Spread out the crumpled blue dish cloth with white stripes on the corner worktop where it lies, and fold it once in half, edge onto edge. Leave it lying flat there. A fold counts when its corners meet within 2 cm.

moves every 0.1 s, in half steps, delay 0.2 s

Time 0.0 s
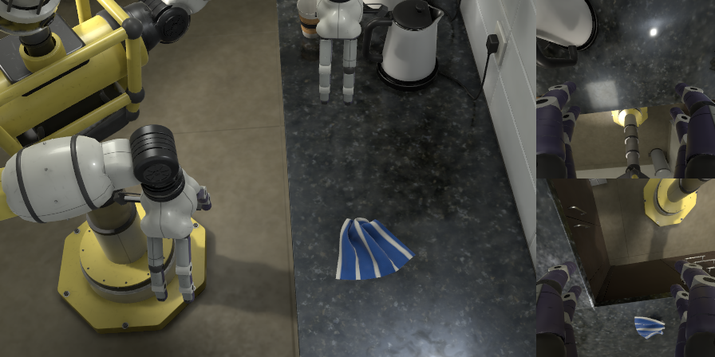C555 R431843446500600500510500599202t530383735i529616735m471616735r471384735e315771427 L523841579500600500490500401201t529617735i529383734m471383734r471617734e492772692

hold
R500496500 L500496500
R500484500e502494494 L500484500e496480500
R500468500e503484493 L500470500e494460500
R500456500e502472494 L500454500e494450500
R499452502e503470497 L499450502e494450500
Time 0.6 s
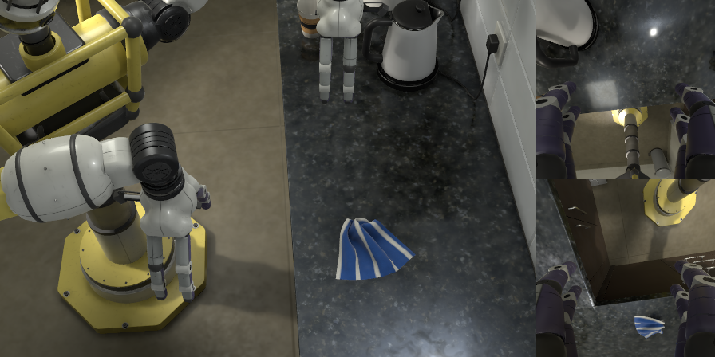C555 R431840446500600500510500599202t530383735i529616735m471616735r471384735e315770426 L523838579500600500490500401201t529617735i529383734m471383734r471617734e492771692

R502452501e503468497 L500452500e494450500
R500458500e503468497 L500458500e498454499
R500462500e502466496 L500460500e498456499
R500460500e502468496 L500460500e498456499
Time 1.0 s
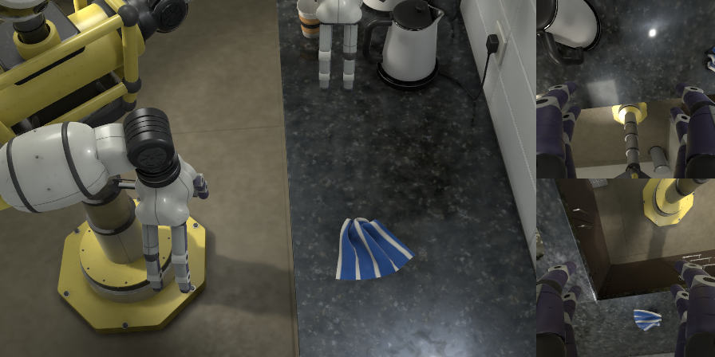C555 R431830446500600500510500599202t530383735i529616735m471616735r471384735e316764425 L523828579500600500490500401201t529617735i529383734m471383734r471617734e491760692

R500460500e503468497 L500460500e498456499
R500460500e503466497 L500458500e498456499
R500458500e502466496 L500458500e498456499
R500458500e502468496 L501460498e498456499
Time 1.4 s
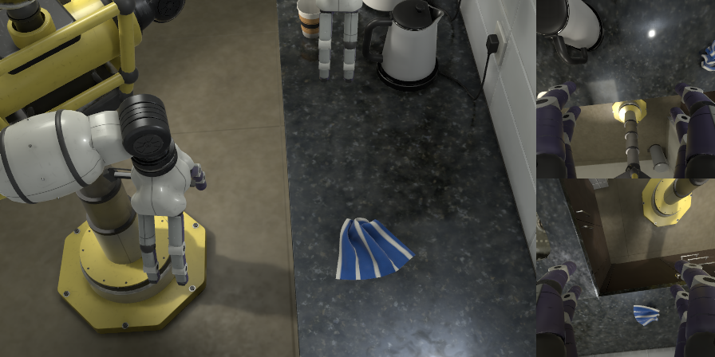C555 R431821446500600500510500599202t530383735i529616735m471616735r471384735e316756425 L523819579500600500490500401201t529617735i529383734m471383734r471617734e490750691

R500464500e502472494 L500464500e498458499
R500474500e503476493 L500472500e501462503
Re503490493 L500488500e501480503
hold
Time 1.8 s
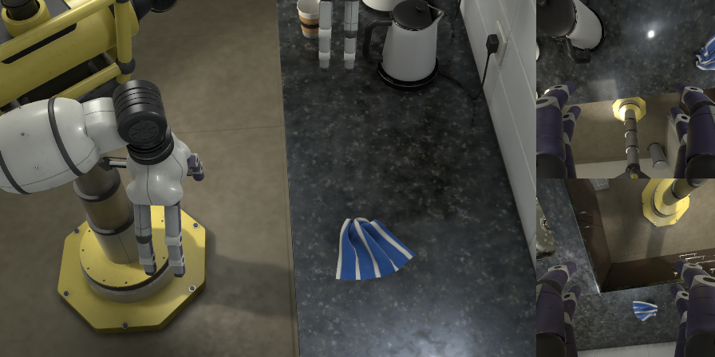C555 R431812446500600500510500599202t530383735i529616735m471616735r471384735e317749424 L523810579500600500490500401201t529617735i529383734m471383734r471617734e490740691

hold
hold
hold
R500498500
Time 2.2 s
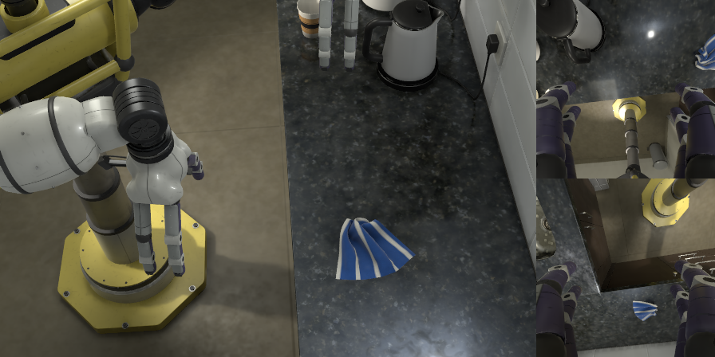C555 R431812446500600500510500599202t530383735i529616735m471616735r471384735e317748423 L523810579500600500490500401201t529617735i529383734m471383734r471617734e490738692

hold
L500500500499498502500
L499502497497496503500
L497504497495494502500
L496506494494492504500e498506510
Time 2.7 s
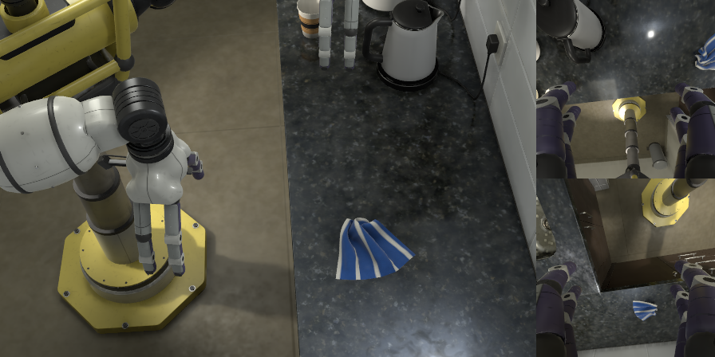C555 R431812446500600500510500599202t530383735i529616735m471616735r471384735e317748423 L523810579500600500490500400201t529617735i529383734m471383734r471617734e490738692

L494506493492490508500
L495506491490488509500e499510513
L496508490488488508500e497514516
L493508486486486512500e499518517
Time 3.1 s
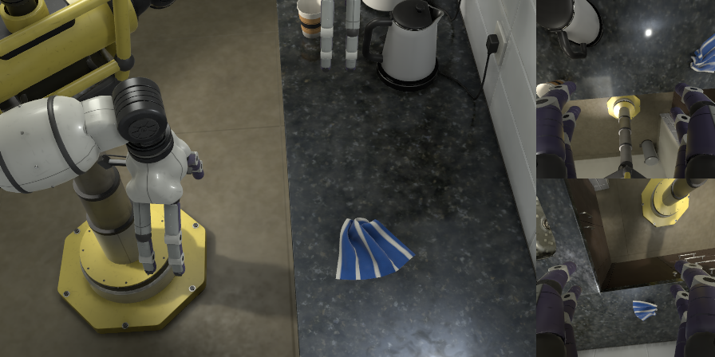C555 R431811446500600500510500599202t530383735i529616735m471616735r471384735e317748423 L522811578496600495497495400201t529617735i529383734m471383734r471617734e490740693

L493506486486482513500e500522520
L494506484485480515500e501526522
L493506480482478516500e503530523
L492506477481476518500e503532523
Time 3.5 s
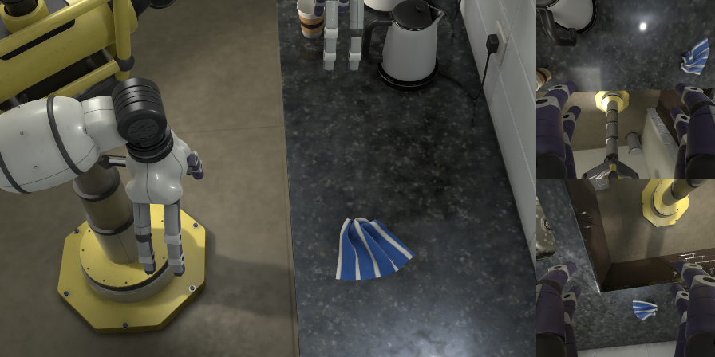C555 R431812446500600500510500599202t530383735i529616735m471616735r471384735e317748423 L520812574489598485509486401201t529617735i529383734m471383734r471617734e490743697

L491504475481476520500e502534525
L493504471482474523500e505538524
L495500470481472525500e505540524
L497496466479470528500e504544526
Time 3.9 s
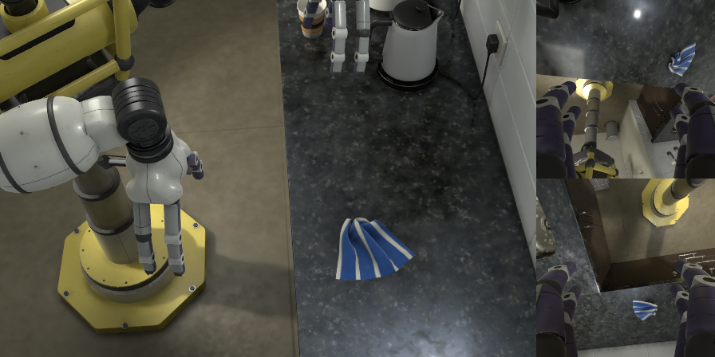C555 R431812446500600500510500599202t530383735i529616735m471616735r471384735e317748423 L518813569480593470529477407201t529617735i529383734m471383734r471617734e490749702

L498492464479470530500e505546524
L499490462478468532500
L504488460479468534500
L507484457480468537500
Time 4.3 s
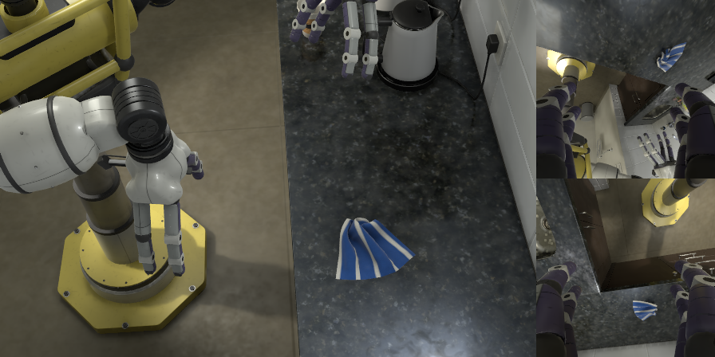C555 R431812446500600500510500599202t530383735i529616735m471616735r471384735e317748423 L517812560470583452555474420201t529617735i529383734m471383735r471617735e491757706

L512480457479468539500e510554517
L514478456479466543500e510558517
L517476455479466545500e512560514
L523476456480468548500e511556511
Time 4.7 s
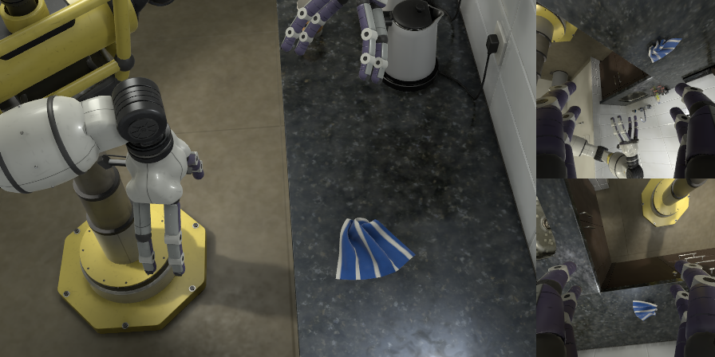C555 R431812445500600500510500599202t530383735i529616735m471616735r471384735e317748423 L518808551464566434578483440201t529617735i529383734m471383735r471617735e493766710

L528474455481470551500e512556507
L533474453482468553500e514558504
L537476453483470556500e516554498
L539478454484472558500e514550497
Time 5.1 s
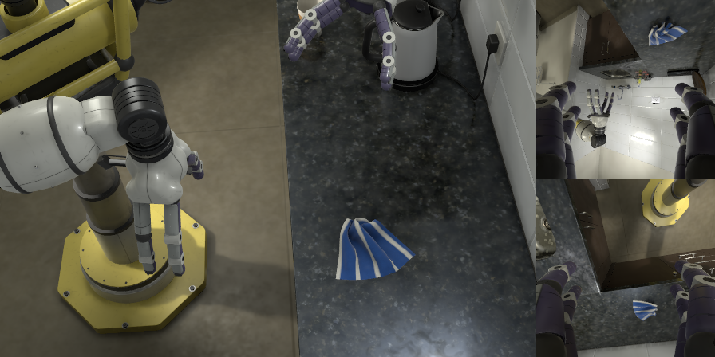C555 R431812446500600500510500599202t530383735i529616735m471616735r471384735e317748423 L522801540462543418592509462201t529617735i529383734m471383735r471617735e496778711

L543480455486472559500e517550492
L547484455486474559500e514546493
L549488456488476558500e516542487
L552498455489478561500e517540485
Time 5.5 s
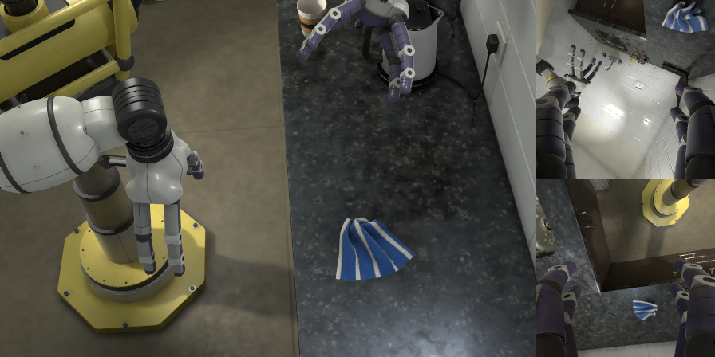C555 R431812446500600500510500599202t530383735i529616735m471616735r471384735e317748423 L531795530467519407586548479201t529617735i529383734m471383735r471617735e500790710

L553500451489478563500e519536482
L552508450493480562500e522538479
L549514451494482560500e521534476
L548518449495482563500
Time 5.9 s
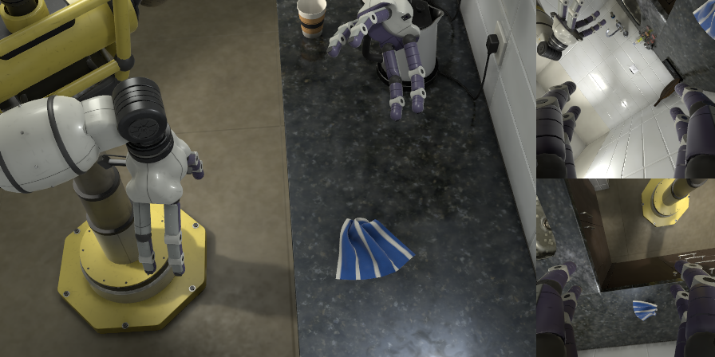C555 R431811446500600500510500599202t530383735i529616735m471616735r471384735e317748423 L542793519478500402557581487201t529617735i529383734m471383735r471617735e505800705

L546526448496482561500
Re500500500 L544532447498484560500e520524467
L540538447500486561500e521520466
L540544441502484568500e526518459
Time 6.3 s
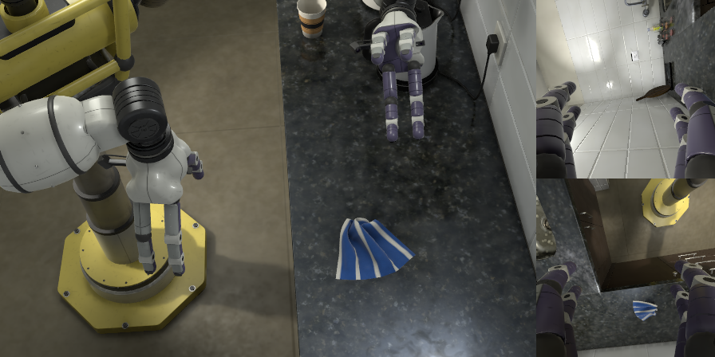C555 R431811446500600500510500599202t530383735i529616735m471616735r471384735e317748423 L553797508492491401514598490201t529617735i529383734m471383735r471617735e510808698

L535554437503486564500e527512457
L528554444504486556500
L521552450504488552500
L514558452507488551500
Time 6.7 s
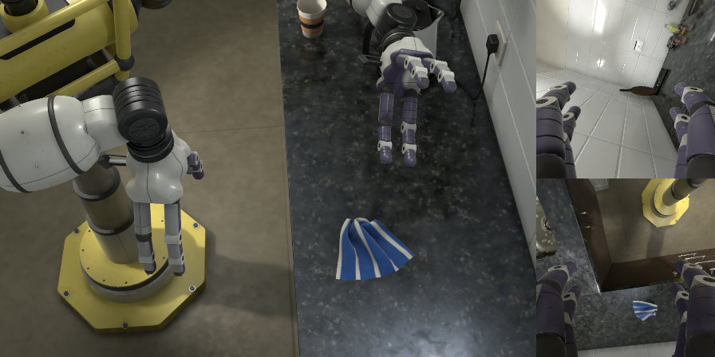C555 R431812445500600500510500599202t530383735i529616735m471616735r471384735e317748423 L561806496504492400469594491201t529617735i529383735m471383735r471617735e515811689

L512560451509488550500
L507556453508488547500
L503558458510488543500
L499564462511490541500
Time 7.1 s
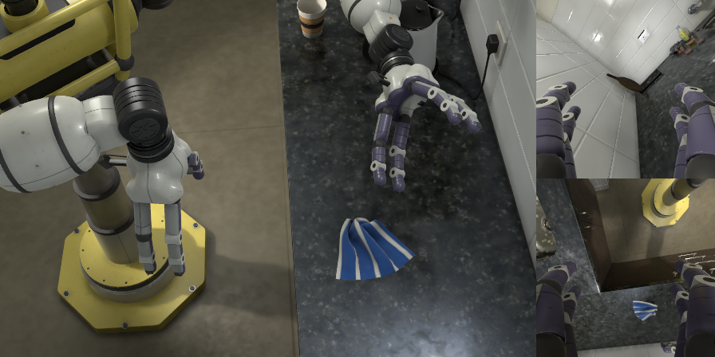C555 R431812446500600500510500599202t530383735i529616735m471616735r471384735e317748423 L566819485514500401435575491201t529617735i529383735m471383735r471617735e519813681

L499556467510490539500
L494560469510490537500
L492562473513488536500
L491546475511490531500
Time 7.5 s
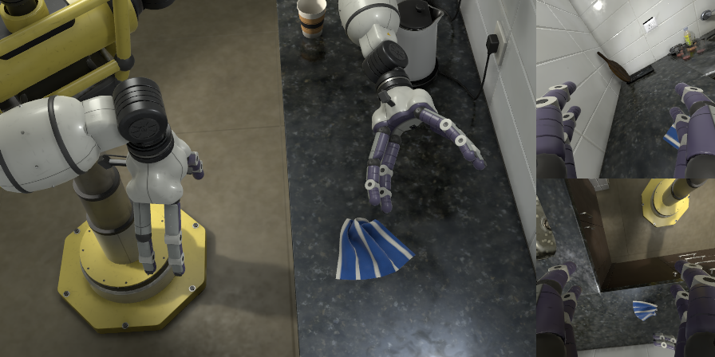C555 R431812446500600500510500599202t530383735i529616735m471616735r471384735e317748423 L566831476519510402415551489201t529617735i529383735m471383735r471617735e522812673

L490550478512490529500
L490550483512490527500e511478470
L493540486511490524500e509474473
L491536490510492522500e508478477
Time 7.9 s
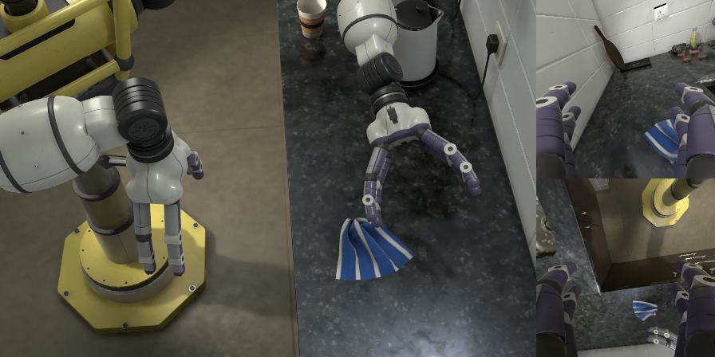C555 R431811446500600500510500599202t530383735i529616735m471616735r471384735e317748423 L565844471522524405405528485201t529617735i529383735m471383735r471617735e524811666

L491538492511492520500e508482477
L494534493510492517500e507486479
L493528495509494515500e507486483
L493522495507494514500e504486484
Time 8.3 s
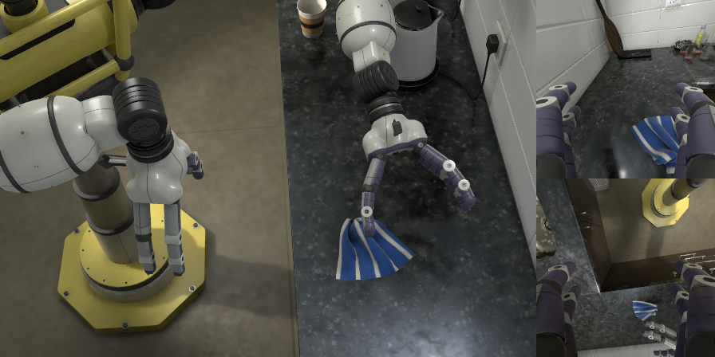C555 R431811446500600500510500599202t530383735i529616735m471616735r471384735e317748423 L563853469523534409403512480201t529617735i529383735m471383735r471617735e526807661

Re498496499 L494520498506494511500e504486486
L494518498505496509500e502490490
L496514498504496506500e501494492
L498508499503498503500
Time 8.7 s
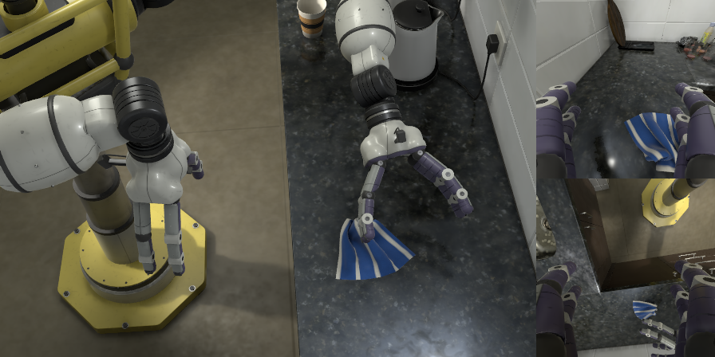C555 R431811446500600500510500599202t530383735i529616735m471616735r471384735e317747423 L562859468524541412403503475201t529617735i529383735m471383735r471617735e527805657

L498504499504500502500
hold
hold
hold
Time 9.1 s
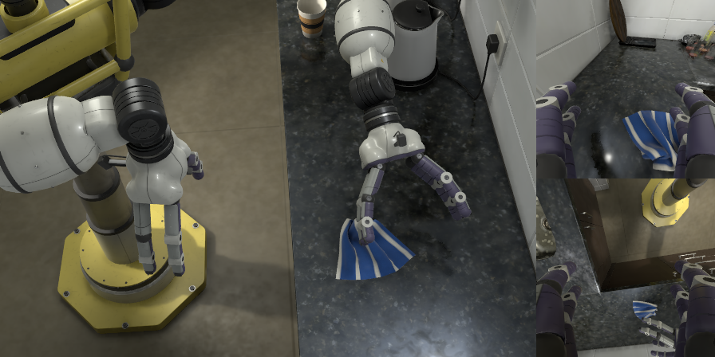C555 R431811446500600500510500599202t530383735i529616735m471616735r471384735e317748423 L561861468524544413404500474201t529617735i529383735m471383735r471617735e527804656

R514508504498486495500t500505500i500496500m500496500r500504500 Lt500495500i500505500m500505500r500495500
R527518507494470489500t500512500i500488500m500488500r500512500 Lt500488500i500512500m500512500r500488500
R534526508490462487500t500511500m500489500 L500502500500502500500t500489500i500512500m500512500r500488500
R540528508489458485500t500509500i500489500m500489500r500511500 L502502501500504500500t500491500i500511500m500511500r500489500
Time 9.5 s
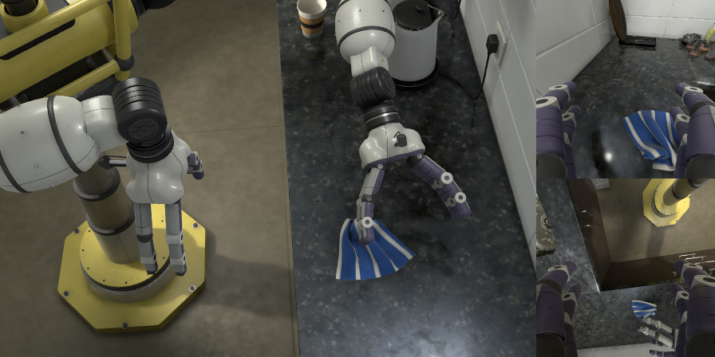C555 R432812446502600499506500600202t530385735i529615735m471615735r471385735e317748423 L561861468524544413404500474201t529615735i529385735m471385735r471615735e527804656

R545530511487454484500t500506500i500489500m500489500r500511500 L502500501t500494500i500511500m500511500r500489500
R547532511484450482500t500505500i500489500m500489500r500511500 L501500503499504502500t500495500i500511500m500511500r500489500
R553536514480446481500t500506500i500489500m500490500r500511500 Lt500494500i500511500m500511500r500489500
R557540513475442481500t500507500i500489500m500489500r500511500 L502498501498504499500t500493500i500511500m500511500r500489500
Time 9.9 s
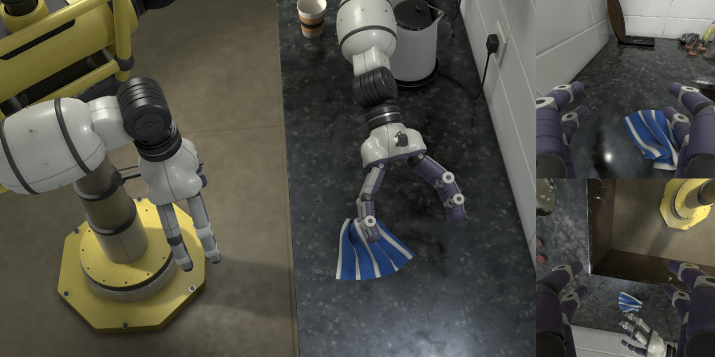C555 R441818447512599494475509596175t530399735i529599735m471599735r471401735e319752421 L561862468522544413403500476174t529601735i529401735m471401735r471599735e527803656

R559542514473438482500t500508500i500489500m500489500r500511500 L500502500501504498500t500492500i500511500m500511500r500489500
R563544516469438480500t500508500i500489500m500489500r500511500 L502502501500504500500t500492500i500511500m500511500r500489500
R565544517465438481500t500508500i500489500m500489500r500511500 L502498501500504500500t500491500i500511500m500511500r500489500
R565546517461438484500t500509500i500489500m500489500r500511500 L502498501500504500500t500491500i500511500m500511500r500489500
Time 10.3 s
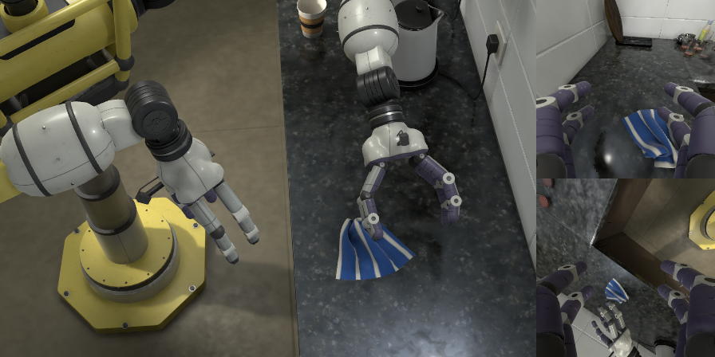C555 R454826449528595486438529573152t530408735i529585735m471585735r471415735e321758420 L561862468520544412402500478151t529592735i529415735m471415735r471585735e527802656

R565546515457438484500t500509500i500489500m500489500r500511500 L502502501500504500500t500491500i500511500m500511500r500489500
R567548515454440485500t500510500i500489500m500489500r500511500 L502502501500506500500t500491500i500512500m500512500r500488500
R567548517452442486500t500510500i500488500m500488500r500512500e520512509 L500500500500506500500t500490500i500512500m500512500r500488500
R567548517448444489500t500510500i500488500m500488500r500512500e525510513 L502498501500504500500t500490500i500512500m500512500r500488500
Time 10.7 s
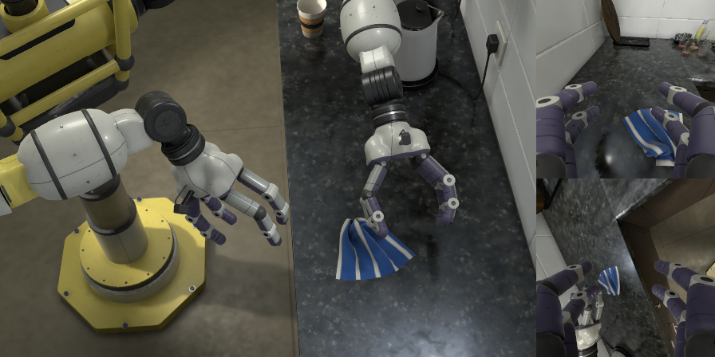C555 R470835452546586477418551525127t530419735i529571735m471572735r471429735e325763420 L562861468517543411402500481126t529581735i529429735m471429735r471571735e527800656

R565546515446446490500t500509500i500488500m500488500r500512500e528508516 L502500501500504500500t500491500i500512500m500512500r500488500
R563546516446450490500t500511500i500488500m500488500r500512500e533508520 L502500501500504500500t500489500i500512500m500512500r500488500
R561546515445454492500t500512500i500489500m500489500r500511500e536508524 L501502503500504500500t500488500i500505500m500505500r500495500
R555542514449462493500t500512500i500494500m500494500r500506500e538510527 L501502503500504500500t500488500i500506500m500506500r500494500
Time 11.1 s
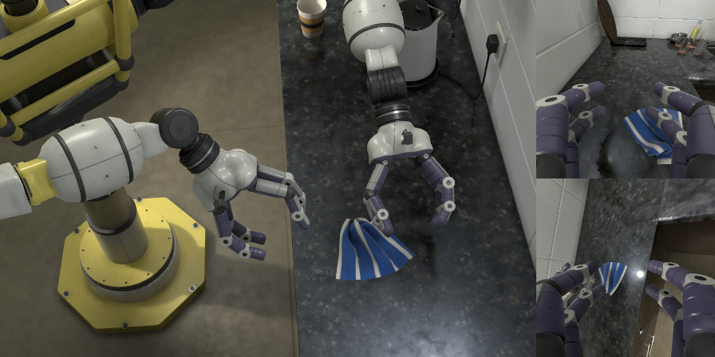C555 R485845455561573469421553469100t530432735i529557735m471557735r471443735e332765424 L562861468514543411401500485098t529568735i529444735m471444735r471556735e527798656

R553540514450466494500t500512500i500496500m500496500r500504500e540512530 L502500501t500488500e499504502
R551538513450468496500t500502499i500496499m500496499r500504499e542514533 L502498501499504502500t500498499i500504499m500504499r500496499e499504502
R546534509451472497500t500508498i500486497m500485497r500514497e542514533 Lt500491498i500515497m500515497r500485497e499508502
R542530509458476497500t500503499i500497499m500497499r500503499e539514532 L502500501498502499500t500497499i500504499m500504499r500496499
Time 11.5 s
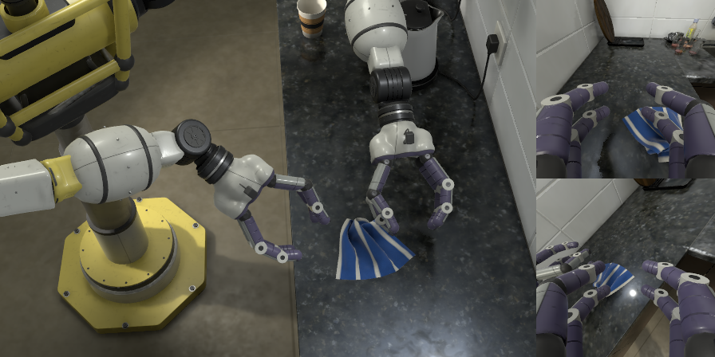C555 R499853457574557464439534429074t530447735i529547735m471547735r471453735e341766431 L562862469511543410401500488074t529553735i529452735m471452735r471548735e527799656

R537528509462482497500t500510499i500491498m500491498r500509498e537516531 L500500500498502499500t500490499i500511498m500511498r500489498
R530524506468486498500t500502501i500507501m500508501r500493501e533516529 L500500500500502500500t500499501i500493502m500493502r500507502
R518514503481492499500t500500501
Ri500508502r500492502
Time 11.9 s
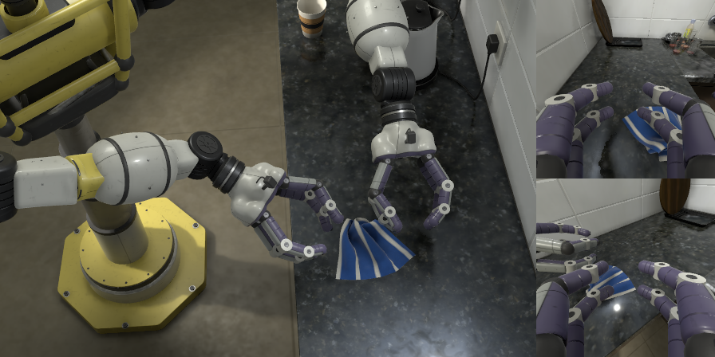C555 R508859459581544461453508412059t530454734i529539733m471539733r471461733e350769438 L562861469509542410401500490058t529546734i529461733m471461733r471539733e527801656

Rm500503501 Li500497500m500497500r500503500
hold
R505506498t500506500i500494500m500495500r500506500 L499506497t500494500i500507500m500507500r500493500
R522524494500502500500t500512500i500488500m500488500r500512500 L486524487500502500500t500498499i500503499m500503499r500497499
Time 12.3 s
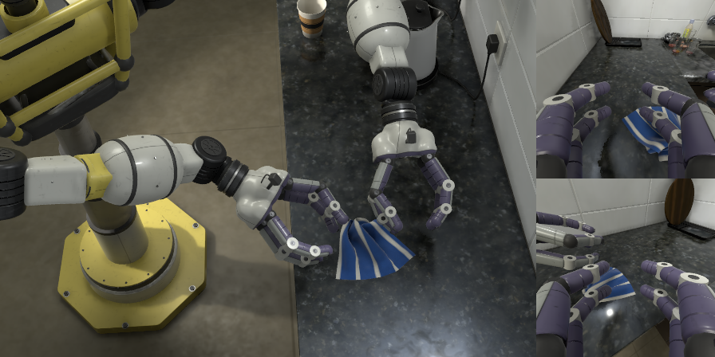C555 R511861460582541460457500410066t530454734i529545735m471546734r471454735e352770440 L562861469509542410400500490065t529545734i529455735m471455735r471545735e527801656

R539546490500504500500t500502499i500496499m500496499r500504499 L472546475t500491498i500513497m500513497r500487497
R548562490500504500500t500509498i500486497m500486497r500514497 L467562471500502500500t500496500i500505500m500505500r500495500
R543564492498504499500t500501500i500498500m500498500r500502500e537558526 L470564474
R525550498t500510498i500487497m500487497r500513497e525542519 L480550485t500498502i500502502m500502502r500498502
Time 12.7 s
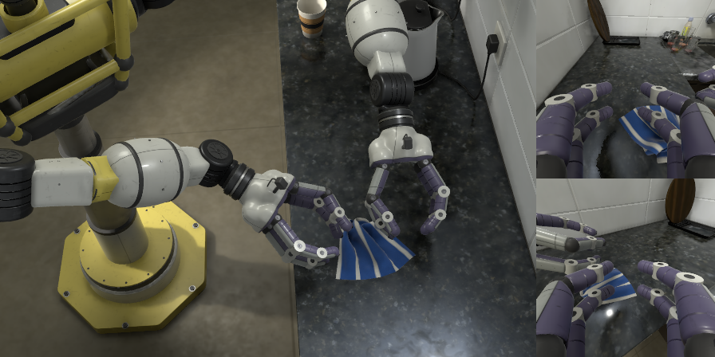C555 R515866459582541459455500411049t530463734i529537735m471538734r471463735e356775442 L559866466508543410400500491054t529541733i529461733m471461733r471539733e528802653

R509540499t500500501i500502501m500501501r500498501e514532508 L492538494t500497501
R502536496t500504499i500492498m500493498r500508498 L498534499t500496499i500507498m500507498r500493498
R500534500t500497502i500506502m500505502r500495502 L500534500t500487496i500518494m500518494r500482494
R499520502m500504502 L502518501t500499500i500499500m500499500r500501500
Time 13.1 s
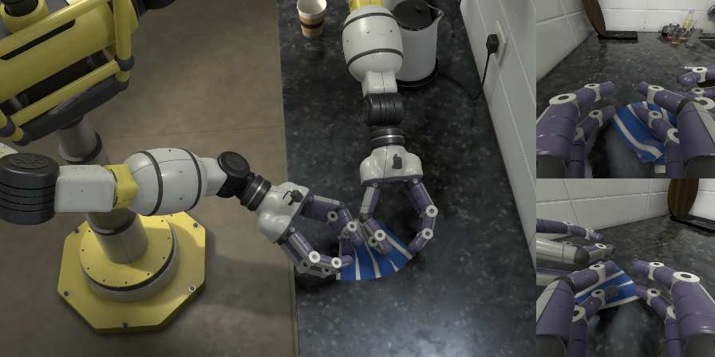C555 R521877457581541457453500412034t530469733i529528732m471529732r471472732e362785447 L554878462507542410400500492044t529536735i529466735m471466735r471534735e528803648

Ri500506502r500494502
Rm500503501 Lm500488504r500512504
L502504501m500493502r500508502
Lm500494501r500507502
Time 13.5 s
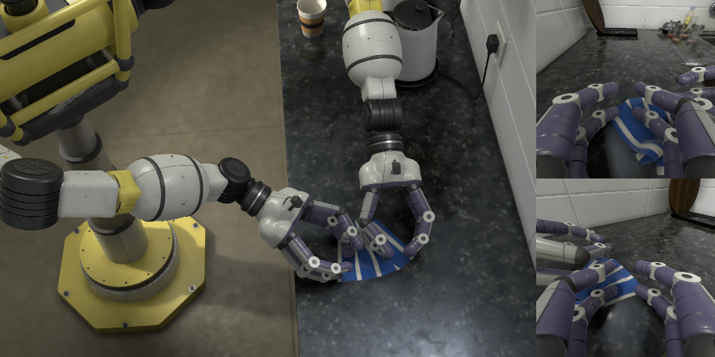C555 R521882457581540458454500411042t530466735i529533734m471533734r471468734e363788446 L554882462507542410400500492036t529532734i529470733m471470733r471529733e529805647

Rr500498501 Lm500495501
hold
hold
Rr500498500
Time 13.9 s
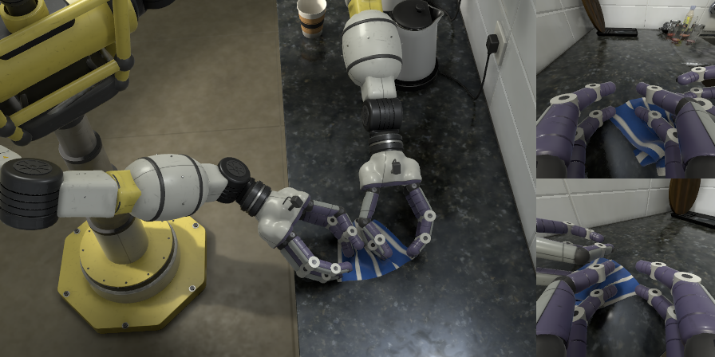C555 R521882457581541458454500411042t530466735i529534735m471533734r471467735e362788446 L554882462507542410400500492041t529533735i529467734m471465735r471534735e529805647

R503502499t500505500i500495500m500496500r500505500 L500506500t500495500i500504500m500504500r500496500
L498506499m500505500r500495500
R504502500t500506500i500495500m500495500r500505500 L496506498t500495500i500504500m500505500r500495500
R504502500t500505500i500495500m500495500r500505500 L494506498t500495500i500504500m500506500r500495500
R504502500t500505500i500495500m500495500r500505500 L494506500t500495500i500504500m500506500r500495500
R504504502t500505500i500495500m500495500r500505500 L496506500t500495500i500504500m500506500r500495500
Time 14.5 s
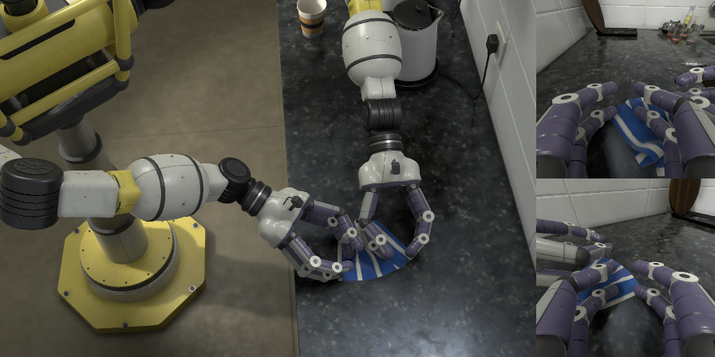C555 R522882457581541458454500411032t530471735i529529735m471530734r471471735e363788447 L554882462507542410400500492032t529528734i529470734m471469735r471530735e529804646

R504504500t500505500i500495500m500495500r500505500 L494506500t500495500i500504500m500506500r500495500e500480489
R504504500t500505500i500495500m500495500r500505500e503500503 L493506497t500495500i500504500m500506500r500495500e500470485
R504504500t500505500i500495500m500495500r500505500 L493508497t500495500i500504500m500506500r500495500e499468482
Rt500505500i500495500m500495500r500505500 L494508500t500495500i500504500m500506499r500495500e500472485
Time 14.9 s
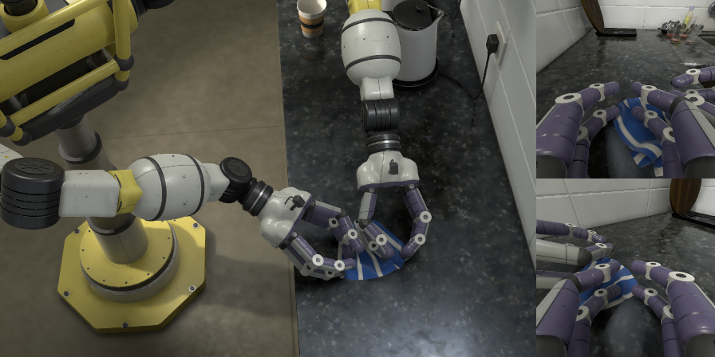C555 R523882457581541458454500411020t530478735i529523735m471524734r471476735e363788447 L552882462507542410400500492021t529522734i529475734m471475735r471525735e529800645

R504504500t500505500i500495500m500495500r500505500 L496508500t500495500i500504500m500506499r500495500
Rt500505500i500495500m500495500r500505500 L494508498t500495500i500504500m500506499r500495500e502478486
R504504500t500505500i500495500m500495500r500505500 L494508498t500495500i500504500m500505500r500495500e501486487
Rt500505500i500495500m500495500r500505500 L497508501t500495500i500504500m500504500r500496500e499482487
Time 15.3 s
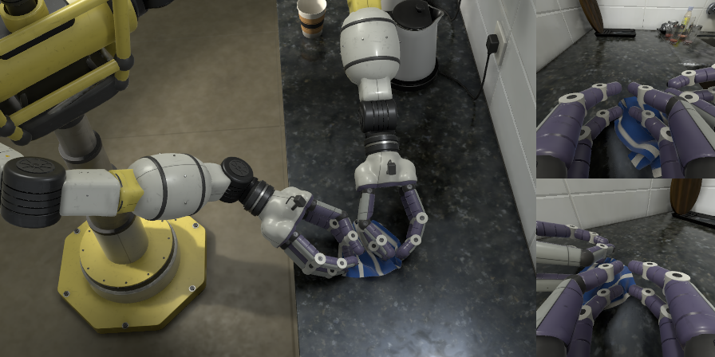C555 R523882457581541458454500411007t530485735i529517735m471518734r471482735e364789448 L551882462507542409400500492009t529515734i529480734m471481735r471519735e529794642

Rt500505500i500495500m500495500r500505500 Lt500495500i500504500m500504500r500496500e499484493
Rt500506500i500494500m500495500r500505500 L500508500t500495500i500504500m500505500r500495500e500494496
Ri500493499m500494500r500506500 Lt500496500i500505500m500505500r500495500e500498494
Ri500492498m500493499r500507499 Li500506500m500505500r500495500e500498494
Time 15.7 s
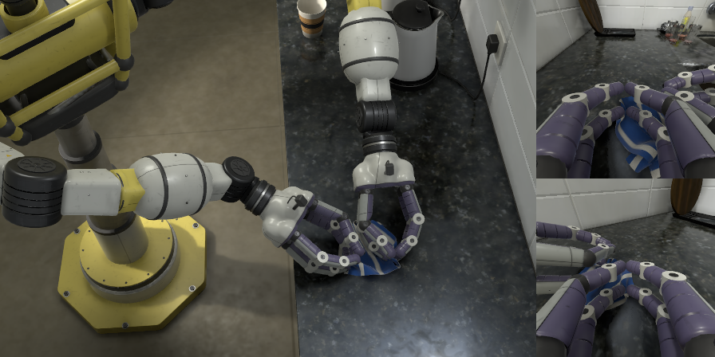C555 R524882458581541458454500411000t530490735i529513735m471513735r471487735e364789448 L550882461507542409400500492000t529509735i529484734m471486734r471514734e528791640

R501502498t500507497i500491496m500493497r500507497 L500506500i500507499m500502499r500499499
R503498499t500514494i500481492m500483492r500517492 L499500502i500508499r500499499
R501486503t500521490i500470486m500472486r500528486 L500488504i500508499
R498468506t500526486i500463480m500464481r500536481 L500472506i500504498r500497499
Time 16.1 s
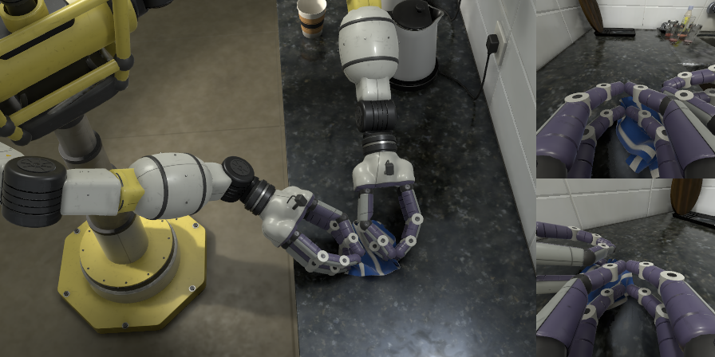C555 R524881458581541458454500411000t530491736i529512737m471513736r471488736e364789448 L550881461507542410400500492000t529508736i529486736m471487736r471513736e528790640

R494456508 L496456509t500490496i500512494m500510496r500490496
R496454509t500525487 L494452508t500483492i500522489m500521491r500479491
R500464506e498472506 L498466506t500476488i500533483m500532484r500469484
Re501484507 L499486502t500475487i500535482m500533483r500467483
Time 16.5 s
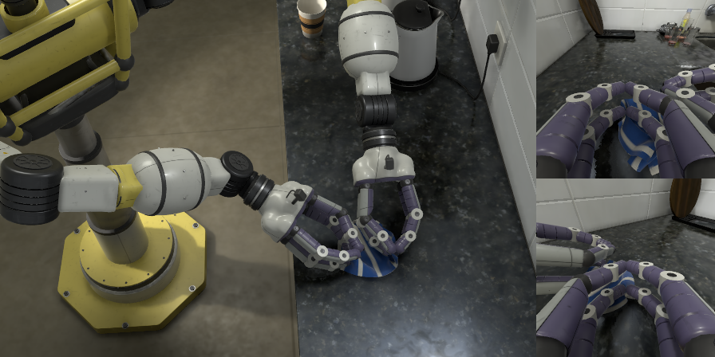C555 R523876459581540458454500411000t530493735i529512736m471512736r471488736e363785448 L550876463507542410400500492000t529508736i529487736m471487735r471513735e528786642

Li500535482
hold
hold
hold
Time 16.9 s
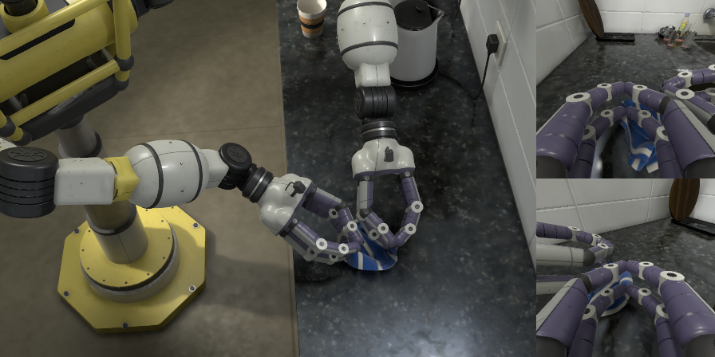C555 R523871460581541458454500411000t530493735i529512736m471512736r471488736e362781448 L549872464507543410400500492000t529506735i529488736m471490734r471511734e527782643

R500500500
hold
Lt500502499i500502499m500498501r500503501
Lt500504499r500504501
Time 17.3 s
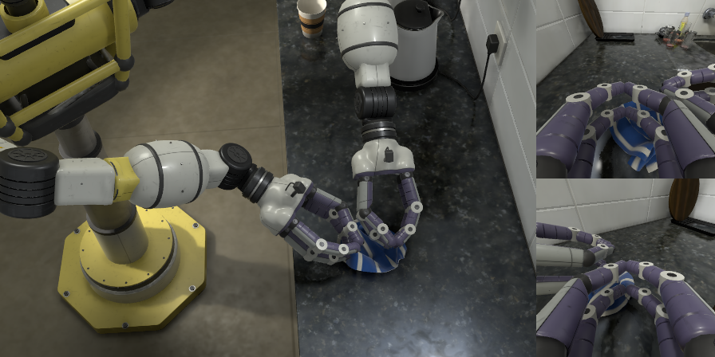C555 R523871460581541458454500411000t530493735i529512736m471512736r471488736e362781448 L549872464507542410400500492000t529506735i529488736m471490734r471509733e527783644

R500500500 Lt500501498i500505498m500501499r500500499
Lt500494497i500510496m500508496r500492497
Lt500497499i500505498m500504499r500496499
Li500504498m500503499r500497499
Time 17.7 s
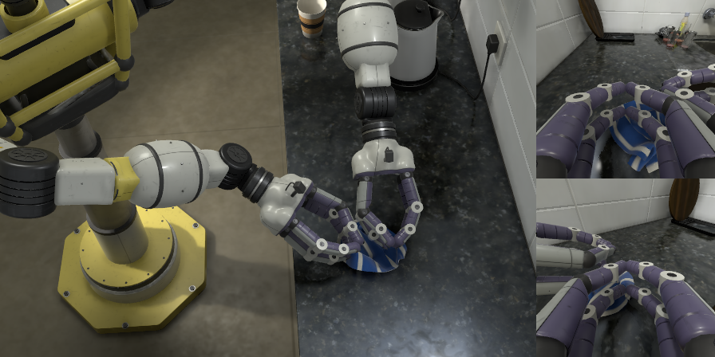C555 R523871460581541458454500411000t530493735i529512736m471512736r471488736e363781448 L549872464507542410400500492000t529510734i529489735m471489734r471511734e527783644

Lt500498499r500498499
Lm500503498
Li500504498
hold
Li500503498
hold
Lt500498499
hold
hold
hold
Lt500499499
hold
hold
Li500503499
hold
hold
hold
hold
hold
Lt500498499
hold
hold
hold
hold
hold
hold
hold
hold
Lm500502499
hold
hold
Lm500503499
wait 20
Lr500497499
hold
hold
hold
Lm500504499
hold
hold
hold
hold
hold
hold
Lm500503499
hold
hold
hold
hold
hold
hold
hold
hold
L498500499498504499500t500499499r500498499
L500500504t500505500i500497500m500497499r500503500
L510504513498504499500t500517501i500484501m500485500r500515501
